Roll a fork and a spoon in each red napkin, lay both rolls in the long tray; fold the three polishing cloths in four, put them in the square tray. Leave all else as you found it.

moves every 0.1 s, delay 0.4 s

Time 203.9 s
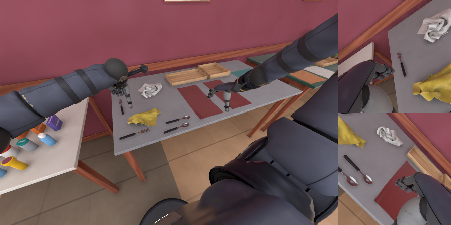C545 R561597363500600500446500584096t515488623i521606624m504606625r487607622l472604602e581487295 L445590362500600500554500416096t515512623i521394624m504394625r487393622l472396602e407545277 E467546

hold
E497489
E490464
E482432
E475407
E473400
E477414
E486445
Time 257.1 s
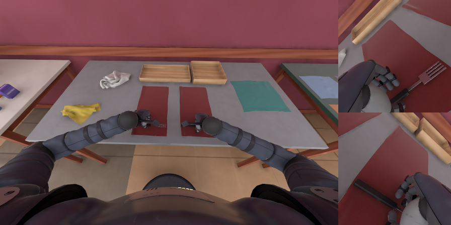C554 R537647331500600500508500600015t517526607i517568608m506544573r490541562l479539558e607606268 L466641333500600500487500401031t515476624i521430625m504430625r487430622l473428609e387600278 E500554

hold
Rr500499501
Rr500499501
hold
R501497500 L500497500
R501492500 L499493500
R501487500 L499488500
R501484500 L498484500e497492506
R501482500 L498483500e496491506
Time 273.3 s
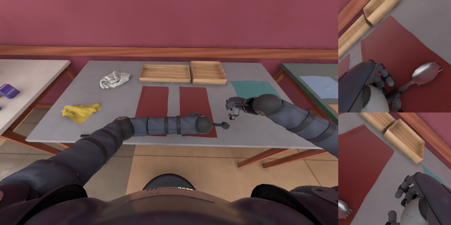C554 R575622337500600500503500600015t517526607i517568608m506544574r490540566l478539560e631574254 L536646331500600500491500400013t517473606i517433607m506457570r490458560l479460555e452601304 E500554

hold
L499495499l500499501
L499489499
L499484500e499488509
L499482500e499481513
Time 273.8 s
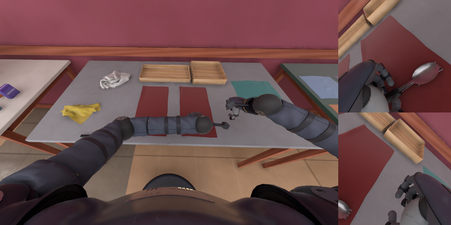C554 R575622337500600500503500600015t517526607i517568608m506544574r490540566l478539560e631574254 L536646331500600500491500400014t517473606i517433607m506457574r490459566l479462559e452601304 E500554

L499486500e499486510
L499491500
L499495500
L500498500
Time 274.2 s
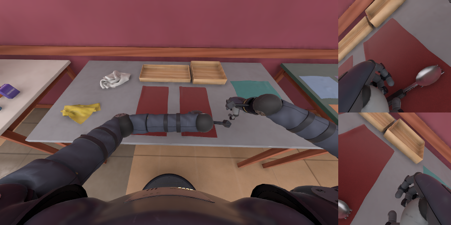C554 R575622337500600500503500600015t517526607i517568608m506544574r490540566l478539560e631574254 L535640331500600500491500400014t517473606i517433607m506457574r490459566l478461559e452598306 E500554

hold
hold
L488496499
L475491497
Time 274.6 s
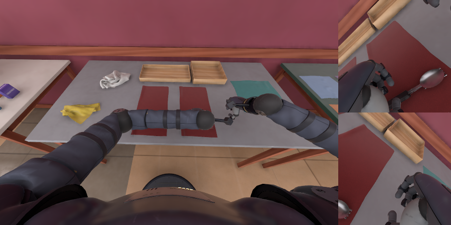C554 R575621337500600500503500600015t517526607i517568608m506544574r490540566l478539560e631574254 L535636331500600500491500400014t517473606i517433607m506457574r490459566l478461559e451594308 E500554

L463488496500499500500
L456487496e460496502
L453490496500499500500e455495500
L452494496500499500500e454497495
L451498495e453498491
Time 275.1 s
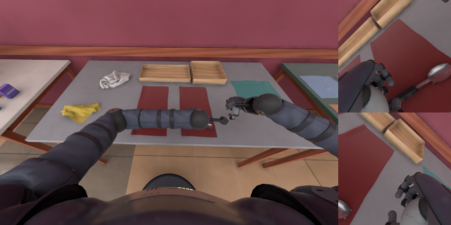C554 R575621337500600500503500600015t517526607i517568608m506544574r490540566l478539560e631574254 L528634330500600500491500400014t517473606i517433607m506457574r490459566l478461559e446594309 E500554

L451500495499499501500e452497488
L451500495499498501500e453495485
L451500495e452492482
L452500495500499500500e451490479
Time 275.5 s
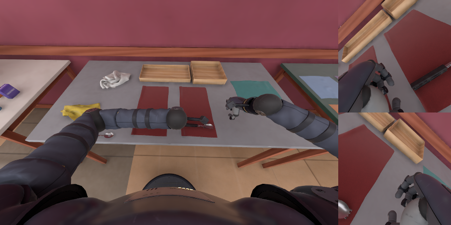C554 R575622337500600500503500600015t517526607i517568608m506544574r490540566l478539560e631574254 L507630329500600501492501400014t517473606i517433607m506457574r490459566l478461559e427593308 E500554

L452500496500499500500e452488475
L451500496500499500500e454485470
L451500495500498500500e455482467
L452500495e457479464
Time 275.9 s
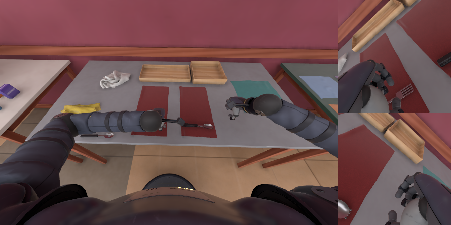C554 R575622337500600500503500600015t517526607i517568608m506544574r490540566l478539560e631574254 L485630326500600500494500400014t517473606i517433607m506457574r490459566l478461559e405591302 E500554

L452500495499499500500e460476460
L451500495e465474457
L451500495500499500500e468471455
L451500495500498500500
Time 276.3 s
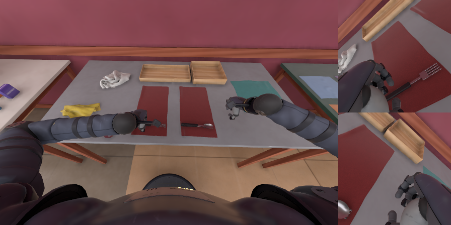C554 R575621337500600500503500600015t517526607i517568608m506544574r490540566l478539560e631574254 L463630324500600501497501400014t517473606i517433607m506457574r490459566l478461559e384584289 E500554

L452500495
L452500496500499500500
L451500496
L452505495500499500500
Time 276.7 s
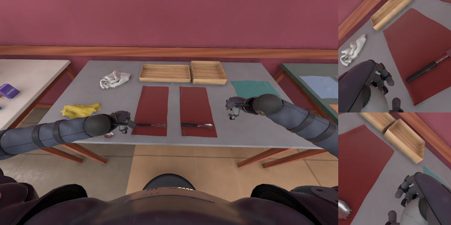C554 R575622337500600500503500600015t517526607i517568608m506544574r490540566l478539560e631574254 L441630322500600500498500400014t517473606i517433607m506457574r490459566l478461559e367573270 E500554

L453510495500498500500
L455516496
L459520496
L469518496
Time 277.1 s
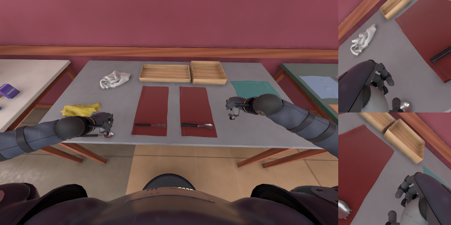C554 R575622337500600500503500600015t517526607i517568608m506544574r490540566l478539560e631574254 L419631320500600500500500400014t517473606i517433607m506457574r490459566l478461559e359559250 E500554

L479512498
L490506499
hold
L500500500
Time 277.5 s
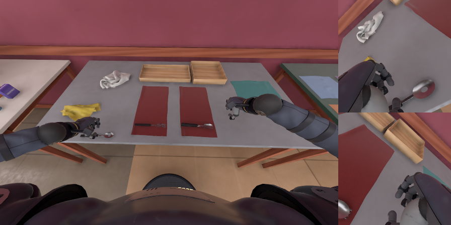C554 R575622337500600500503500600015t517526607i517568608m506544574r490540566l478539560e631574254 L401638318500600500501500400014t517473606i517433607m506457574r490459566l478461559e358550239 E500554

hold
hold
L500503500
L500506500
L500509499
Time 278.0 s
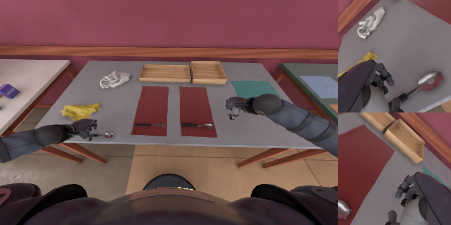C554 R575622337500600500503500600015t517526607i517568608m506544574r490540566l478539560e631574254 L397640318500600500501500400014t517473606i517433607m506457574r490459566l478461559e358549237 E500554

L500512499
L500513499
L500512500
L499508500
L500505500
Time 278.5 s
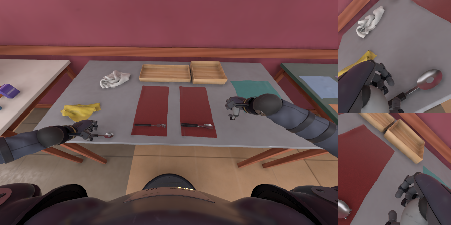C554 R575622337500600500503500600015t517526607i517568608m506544574r490540566l478539560e631574254 L397643318500600500501500400014t517473606i517433607m506457574r490459566l478461559e358550238 E500554

L500503500
hold
hold
Lt501495501i501504501
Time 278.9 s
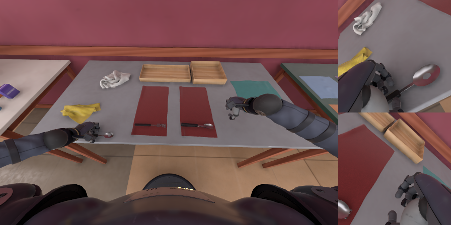C554 R575622337500600500503500600015t517526607i517568608m506544574r490540566l478539560e631574254 L396648318500600500501500400014t517473606i517433607m506457574r490459566l478461559e358552240 E500554

hold
Li500504501
Lt500498500i500505501
Li500505500
Lt500498499i500505500
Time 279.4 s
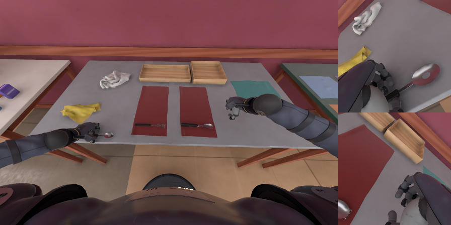C554 R575622337500600500503500600015t517526607i517568608m506544574r490540566l478539560e631574254 L396648318500600500501500400012t517472606i518434607m506457574r490459566l478461559e358553241 E500554

Lt500497500i500505500
Lt500500499i500501499
Lt500498498i500502498m500500499r500500498l501500499
Li501503498m500500497r500500497l501500497
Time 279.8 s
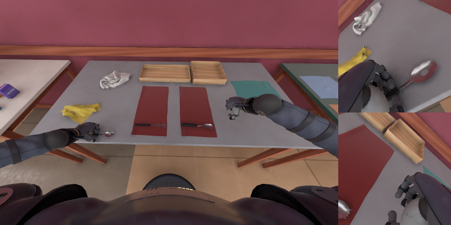C554 R575622337500600500503500600015t517526607i517568608m506544574r490540566l478539560e631574254 L396648318500600500501500400005t517468607i518440608m506457574r490459566l478461559e358553241 E500554

Lt501496499
Lm500500497r500500497l501500497
Li500504499m500500497r500500497
Lm500500497l500500498
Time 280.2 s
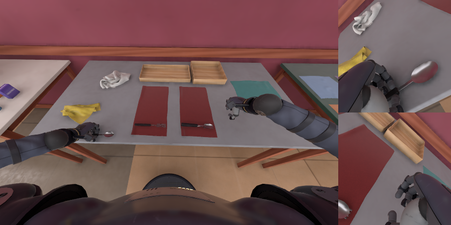C554 R575622337500600500503500600015t517526607i517568608m506544574r490540566l478539560e631574254 L396648318500600500501500400003t517467606i518441607m506457573r490459565l479461559e358553241 E500554

Lm500500497r500500497l500500498
hold
Lm500500497r500499498l500499498
L500500500
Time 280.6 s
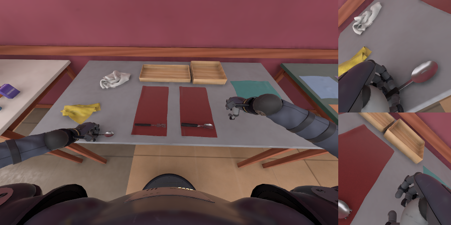C554 R575622337500600500503500600015t517526607i517568608m506544574r490540566l478539560e631574254 L396648318500600500501500400003t518467606i518442607m506456569r490460561l479461555e358553241 E500554

L500498500
L500495500m500499499r500499499l500499499
L500493500
L500492500
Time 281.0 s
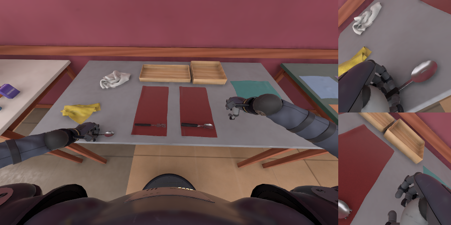C554 R575622337500600500503500600015t517526607i517568608m506544574r490540566l478539560e631574254 L396648318500600500501500400003t518467606i518442607m506456565r490459559l479460553e358553241 E500554

L500492501
L500493501
L500495500
L500497500
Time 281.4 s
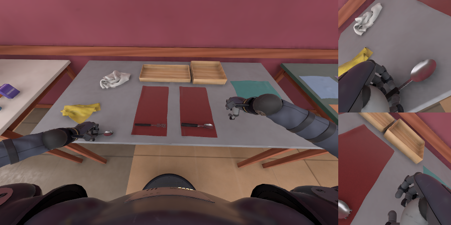C554 R575622337500600500503500600015t517526607i517568608m506544574r490540566l478539560e631574254 L396646318500600500501500400003t518467606i518442608m506456564r490458558l478459552e358552240 E500554

hold
hold
hold
L508495503
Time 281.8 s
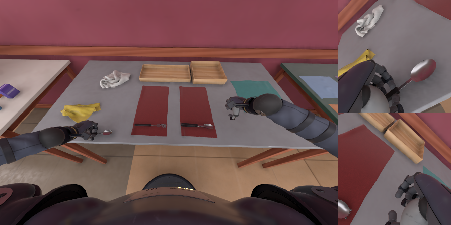C554 R575622337500600500503500600015t517526607i517568608m506544574r490540566l478539560e631574254 L396644318500600500501500400003t518467606i518442608m506456564r490458558l478459552e358551239 E500554

L517489506
L525484509500501500500
L530482511500502500500
L533484512
L535489511500501501500
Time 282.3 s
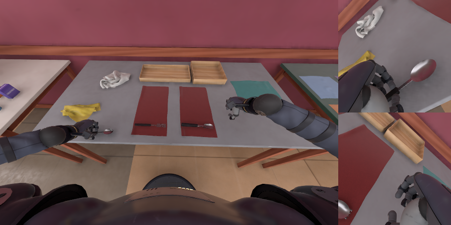C554 R575622337500600500503500600015t517526607i517568608m506544574r490540566l478539560e631574254 L399642319500600500501500400003t518467606i518442608m506456564r490458558l478459552e358551239 E500554

L537494509500502500500
L538497509e507519531
L538500508500501500500
L538500508
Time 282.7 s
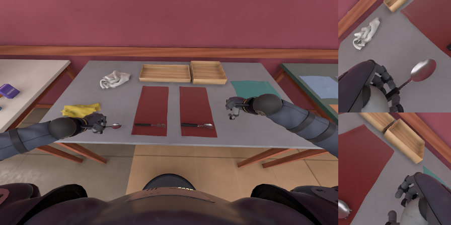C554 R575622337500600500503500600015t517526607i517568608m506544574r490540566l478539560e631574254 L412635324500600500499500400003t518467606i518442608m506456564r490458558l478459552e358555245 E500554

L538500507500501500500
L538500508
L538500508500501500500
L538500508
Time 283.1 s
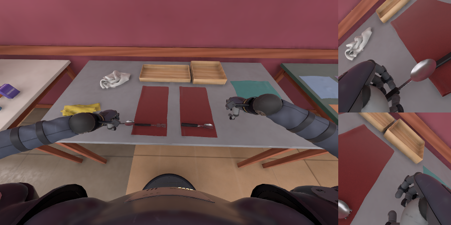C554 R575622337500600500503500600015t517526607i517568608m506544574r490540566l478539560e631574254 L429634327500600500497500400003t518467606i518442608m506456564r490458558l478459552e361564258 E500554

L538501507500501500500
L537504506e527517530
L534512505e527517526
L530519503501501500500
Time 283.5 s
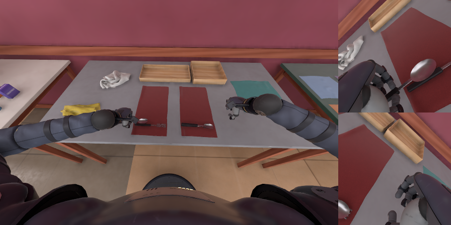C554 R575622337500600500503500600015t517526607i517568608m506544574r490540566l478539560e631574254 L446634331500600500496500400003t518467606i518442608m506456564r490458558l478459552e369575273 E500554

L522518500
L513513499500500500500
L506507500
hold
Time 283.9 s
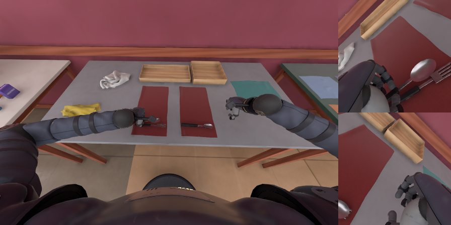C554 R575622337500600500503500600015t517526607i517568608m506544574r490540566l478539560e631574254 L462638333500600500495500400003t518467606i518442608m506456564r490458558l478459552e381583286 E500554

hold
hold
Lt499497499i501504498
hold
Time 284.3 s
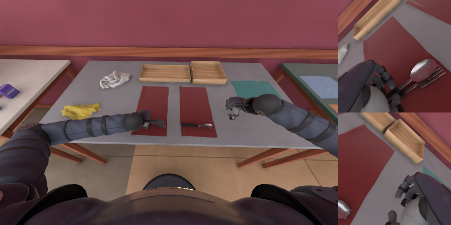C554 R575622337500600500503500600015t517526607i517568608m506544574r490540566l478539560e631574254 L468643333500600500495500400003t518467606i518442608m506456564r490458558l478459552e387589289 E500554

L499500499
hold
hold
L500499500
hold
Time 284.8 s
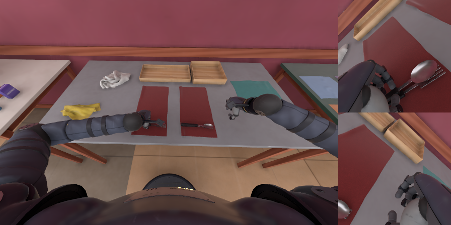C554 R575622337500600500503500600015t517526607i517568608m506544574r490540566l478539560e631574254 L467643333500600500495500400003t517467607i519442608m506456564r490458558l478459552e387589289 E500554

L500500500
L500502500500501500500
L500505499500502500500
L499506499500502500500
L499505499500502500500
L500503499
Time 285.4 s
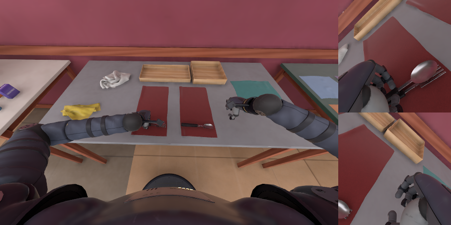C554 R575622337500600500503500600015t517526607i517568608m506544574r490540566l478539560e631574254 L467643333500600500494500400003t517467607i519442608m506456564r490458558l478459552e387589289 E500554

hold
hold
hold
Lt500499499i500502499
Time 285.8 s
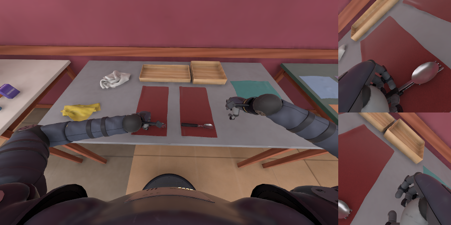C554 R575622337500600500503500600015t517526607i517568608m506544574r490540566l478539560e631574254 L467645333500600500491500400003t517467607i519442608m506456564r490458558l478459552e386589288 E500554

Lt501500500i500501500
Lt500502500i500498500
Lt500503500i500497500
Lt500505501i500496499
Lt499506501i499493500m500501503r500500502l500500502
Lt500504500m500501506r500501504l501502503
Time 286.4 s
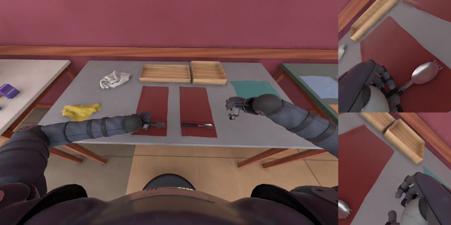C554 R575622337500600500503500600015t517526607i517568608m506544574r490540566l478539560e631574254 L467645333500600500491500400003t517467607i518441608m506456564r490458558l478459552e386589288 E500554

Lm500501507l501502505
Lm500500506r500500504l500500503
Lr500499503l500500503
Lm500500502r500500502
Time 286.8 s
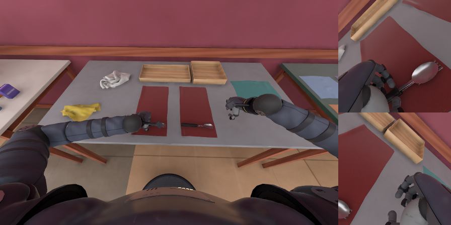C554 R575622337500600500503500600015t517526607i517568608m506544574r490540566l478539560e631574254 L467645333500600500491500400011t517472607i518436608m506456565r490458558l478459552e386589288 E500554

Lr500500502l501501503
Lm500500501l500500502
Lr500501501l500500501
Lr500501501
